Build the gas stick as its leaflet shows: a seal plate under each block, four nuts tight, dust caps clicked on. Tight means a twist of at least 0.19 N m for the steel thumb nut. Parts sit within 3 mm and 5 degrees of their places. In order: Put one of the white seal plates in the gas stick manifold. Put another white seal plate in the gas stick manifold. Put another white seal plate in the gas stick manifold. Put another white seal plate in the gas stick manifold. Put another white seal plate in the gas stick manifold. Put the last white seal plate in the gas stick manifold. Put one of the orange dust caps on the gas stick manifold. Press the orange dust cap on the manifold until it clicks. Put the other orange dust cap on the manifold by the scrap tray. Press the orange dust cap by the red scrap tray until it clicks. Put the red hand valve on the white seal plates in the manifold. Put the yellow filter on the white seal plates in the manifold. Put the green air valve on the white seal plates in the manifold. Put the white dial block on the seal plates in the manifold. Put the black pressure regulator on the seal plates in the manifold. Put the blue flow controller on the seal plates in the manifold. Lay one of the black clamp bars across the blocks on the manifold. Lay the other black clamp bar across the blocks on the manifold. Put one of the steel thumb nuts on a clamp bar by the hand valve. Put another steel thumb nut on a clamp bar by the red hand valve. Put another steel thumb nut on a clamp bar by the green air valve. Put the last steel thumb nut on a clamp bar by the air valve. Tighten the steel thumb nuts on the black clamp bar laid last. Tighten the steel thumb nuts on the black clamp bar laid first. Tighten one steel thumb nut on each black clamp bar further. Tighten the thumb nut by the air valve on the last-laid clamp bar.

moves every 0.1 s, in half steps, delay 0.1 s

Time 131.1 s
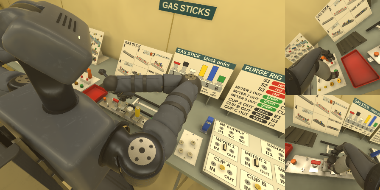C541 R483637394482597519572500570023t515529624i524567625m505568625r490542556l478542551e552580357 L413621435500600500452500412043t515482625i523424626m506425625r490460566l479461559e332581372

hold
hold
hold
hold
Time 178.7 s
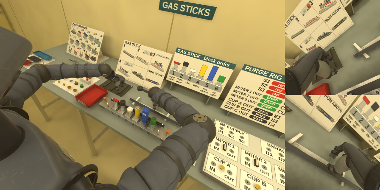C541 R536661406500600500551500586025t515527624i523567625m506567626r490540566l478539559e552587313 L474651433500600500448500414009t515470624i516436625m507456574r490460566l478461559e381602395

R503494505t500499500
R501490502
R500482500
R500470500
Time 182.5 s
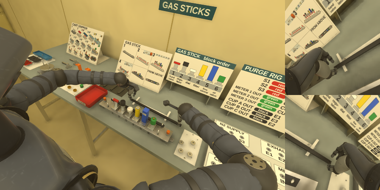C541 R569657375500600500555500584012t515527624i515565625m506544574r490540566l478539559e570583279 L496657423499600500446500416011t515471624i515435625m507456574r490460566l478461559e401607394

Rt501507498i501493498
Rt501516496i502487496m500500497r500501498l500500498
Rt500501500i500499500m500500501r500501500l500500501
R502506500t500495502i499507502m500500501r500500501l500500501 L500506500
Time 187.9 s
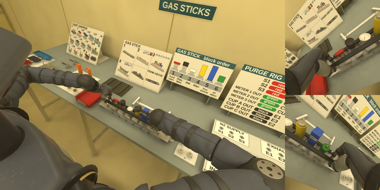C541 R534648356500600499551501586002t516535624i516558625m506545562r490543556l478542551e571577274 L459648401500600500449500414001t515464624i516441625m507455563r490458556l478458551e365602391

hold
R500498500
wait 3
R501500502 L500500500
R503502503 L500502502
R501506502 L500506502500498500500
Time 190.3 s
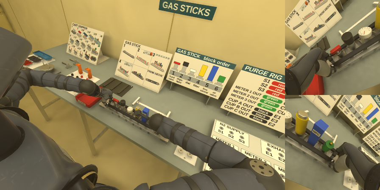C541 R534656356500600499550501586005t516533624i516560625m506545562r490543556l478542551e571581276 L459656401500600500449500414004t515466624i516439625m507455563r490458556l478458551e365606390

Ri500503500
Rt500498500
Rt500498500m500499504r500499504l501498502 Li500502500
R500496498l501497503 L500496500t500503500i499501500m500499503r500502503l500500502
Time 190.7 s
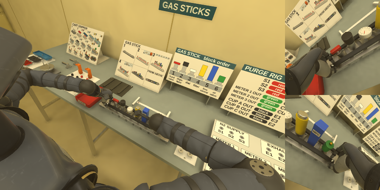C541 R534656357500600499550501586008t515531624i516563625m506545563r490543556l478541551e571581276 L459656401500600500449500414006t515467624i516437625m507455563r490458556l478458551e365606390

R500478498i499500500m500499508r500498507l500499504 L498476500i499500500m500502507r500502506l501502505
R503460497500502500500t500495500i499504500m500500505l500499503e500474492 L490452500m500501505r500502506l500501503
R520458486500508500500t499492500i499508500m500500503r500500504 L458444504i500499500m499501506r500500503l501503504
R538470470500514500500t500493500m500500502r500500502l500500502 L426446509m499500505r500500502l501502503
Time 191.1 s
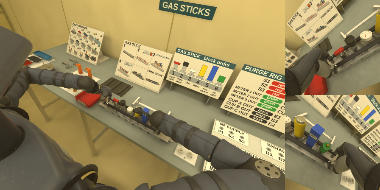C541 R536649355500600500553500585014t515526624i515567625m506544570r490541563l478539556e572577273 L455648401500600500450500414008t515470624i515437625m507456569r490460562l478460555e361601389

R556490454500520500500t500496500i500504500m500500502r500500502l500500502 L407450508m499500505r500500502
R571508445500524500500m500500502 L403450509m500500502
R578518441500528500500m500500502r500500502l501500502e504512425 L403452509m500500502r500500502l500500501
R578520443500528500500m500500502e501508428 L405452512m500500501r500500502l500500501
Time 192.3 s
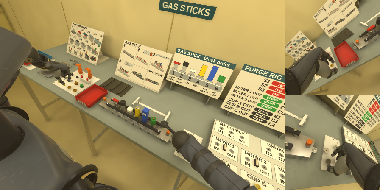C541 R563658335500600500577500563020t515522624i515571625m507543574r490540566l479539559e573584248 L401621407500600500449500414008t515470624i515436625m506457574r490460566l478461559e318581347

L500500500
hold
R500502500
R500512500
R502522500
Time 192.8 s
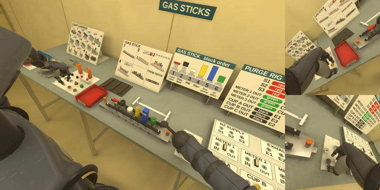C541 R563659335500600500577500563020t515522624i515571625m507543574r490540566l479539559e573584248 L401621407500600500449500414008t515470624i515436625m506457574r490460566l478461559e318581347

R502526500
R502522500e502504509
R500514498e501500502
R498502500502500499500e500500498
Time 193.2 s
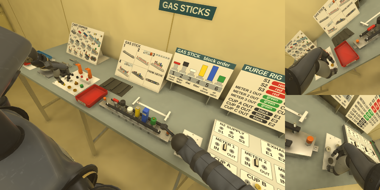C541 R564664335500600499577501563020t515522624i515571625m507543574r490540566l479539559e573585249 L401621407500600500449500414008t515470624i515436625m506457574r490460566l478461559e318581347

Re500500498
R500500500500500500500t500504500i500496500
Rt500508500i500492500
Rt501509498i501491498m500500499r500500499l500500499
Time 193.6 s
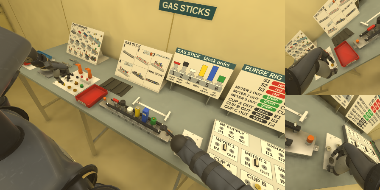C541 R564664335500600500577500563018t515524624i515570625m507543574r490540566l479539559e573585249 L401621407500600500449500414008t515470624i515436625m506457574r490460566l478461559e318581347

Rt500502500i500497500m499500500r500501500l501500500
Rt500502500i500497500
Rt501515496i502485496m500500498r500500499l500500499
Rt503528490i505473489m500500497r500500497l500500497
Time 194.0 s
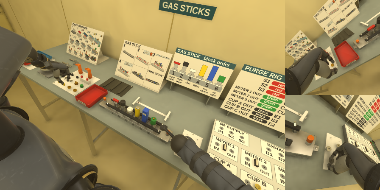C541 R564664335500600500577500563011t515528624i515564625m506543574r490541566l479539559e573585249 L401621407500600500449500414008t515470624i515436625m506457574r490460566l478461559e318581347

Rt504532486i506469485
R500496500m500500497r500500497l501501497
R500476500t503532486i506469485m500500497r500500497
R499452504i506468485m500500497l501501498
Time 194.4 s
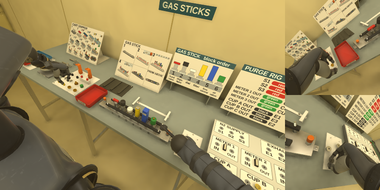C541 R564663335500600500577500563007t516531623i515562625m506544570r490540562l479540556e573585249 L401621407500600500449500414008t515470624i515436625m506457574r490460566l478461559e318581347

R494438515500498500500t503531487i506469485m500500497r500500497l500500498
R489434530500496500500t504529488i505471486m500500497l500500498e502470517
R478448554500492500500t504527489i504473488m500500497r500501497l500500498 Le500502500
R471468575500488500500t504525491i504475490m500500497l500501498e500478576
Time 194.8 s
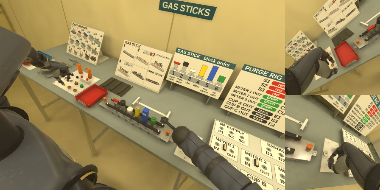C541 R562650340500600501576499565007t514531624i516562625m506544566r490540559l479540553e573580253 L401620407501600500449500414008t515470624i515436625m506457574r490460566l478461559e318580347

R466484588498486500500t504524491i504476490 Le500506500
R466486597500486500500t504523491i503476490m500501498r499501498
R464492596500486500500t504522492i500477490l500501499
R462494596500486500500t509527489i493472486r499501499
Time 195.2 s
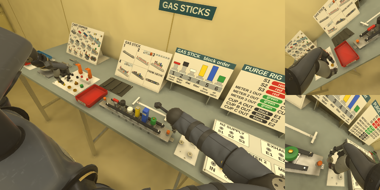C541 R555647357500600500570500572004t511533623i528560625m506544564r490541557l479541552e572576268 L401621407500600500449500414008t515470624i515436625m506457574r490460566l478461559e318581347

R460492595502486500500t512530488i499469484r500502499
R457492590502486500500t512531487
R453492583502486500500t509529488i504472487e469494577
R448490578502486500500t504526490i504476490
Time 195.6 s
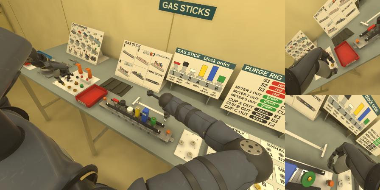C541 R547645377500600500562500579008t517530624i516562625m506545563r490543556l478542551e567576288 L401621407500600500449500414008t515470624i515436625m506457574r490460566l478461559e318581347

R446490571500486498500t500523492i504479492
R439492565500486498500t498521492i503480492
R432492560502486500500t498520493i503481493e461500558
R428492552502486500500i503481493e461496552
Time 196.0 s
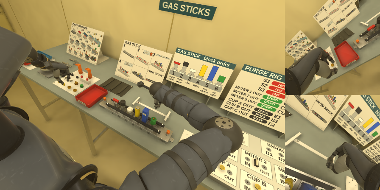C541 R532643395500600500552500586008t520531624i515562625m506545563r490543556l478542551e557576306 L401621407500600500449500414008t515470624i515436625m506457574r490460566l478461559e318581347

R423490545502486500500t499521493i504479492e459496550
R416490539500484500500t499522492i504478491e455498551
R412492532500484500500t499523492e453498548
R407492527502486500500i503477491
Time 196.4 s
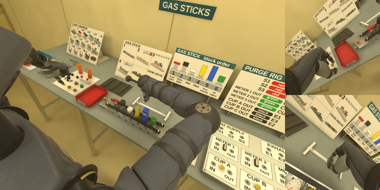C541 R517642404500600500543500590008t518530624i516562625m506545563r490543556l478542551e549575315 L401621407500600500449500414008t515470624i515436625m506457574r490460566l478461559e318581347

R403490519502486500500t501524491i504476490
R400492515500486500500
R398492514500486500500e445494538
R396494514500486500500
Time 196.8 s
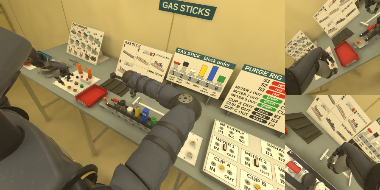C541 R493640409500600500531500595008t517530624i515562625m506545563r490543556l478542551e536575326 L401621407500600500449500414008t515470624i515436625m506457574r490460566l478461559e318581347

R396492514502486500500
R400496513502486500500e447528530
R420512509500488500500e454556528
R443532507500492500500e466566521
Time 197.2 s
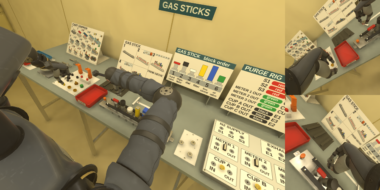C541 R471639412500600500521500598008t517530624i516562625m506545563r490543556l478542551e524581333 L401621407500600500449500414008t515470624i515436625m506457574r490460566l478461559e318581347

R470542505e479564509
R489542502e491554502
R498524500t500524491e501532496
hold
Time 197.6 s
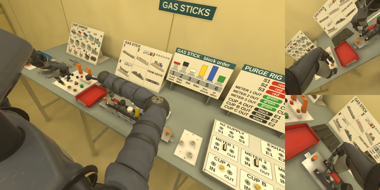C541 R465648413500600500519500598008t517530624i516562625m506545563r490543556l478542551e521592334 L401621407501600500449500414008t515470624i515436625m506457574r490460566l478461559e318581347

hold
hold
R500500500501500496500
R500502498501500494500t504523492i504477491e496512501
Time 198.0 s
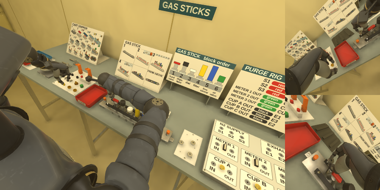C541 R465648413500600500519500598008t514531624i516562625m506545563r490543556l478542551e521592334 L401621407500600500449500414008t515470624i515436625m506457574r490460566l478461559e318581347

R500504498e499524498
R500506498e501522496
R500508500
R500510500
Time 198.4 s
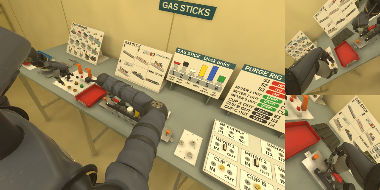C541 R465649412502600501519499598008t514531624i519562625m506545563r490543556l478542551e520596334 L401621407501600500449500414008t515470624i515436625m506457574r490460566l478461559e318581347

R500506500 L500500500
hold
Rt505522492
hold
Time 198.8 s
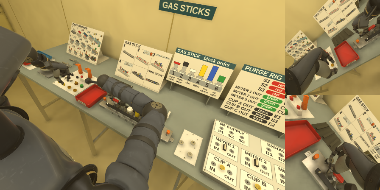C541 R465650412502600501519499598008t514531624i519562625m506545563r490543556l478542551e520597334 L401621407500600500449500414008t515470624i515436625m506457574r490460566l478461559e318581347

hold
R500506500
R500512500t504517494i501482493
R500510498t501506498i499494498
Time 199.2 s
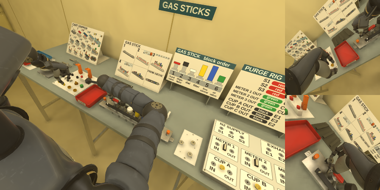C541 R465651412502600501519499598008t515530624i519562625m506545563r490543556l478542551e520597334 L401621407500600500449500414008t515470624i515436625m506457574r490460566l478461559e318581347

Rt500499500i500501500
Rt500498500i500502500
Rt500497500i501503500
Rt500496500i500504500
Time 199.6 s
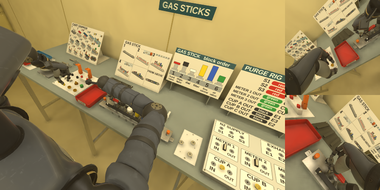C541 R465652412502600501519499598012t515528624i519565626m506545563r490543556l478542551e520598334 L401621407501600500449500414008t515470624i515436625m506457574r490460566l478461559e318581347

R500500500i500503500
Ri499502500m500499503r500498502l500499502
R500496500i498501500m500499507r500499504l500499503
R502474500i497501500m500498507r500498507l501497504
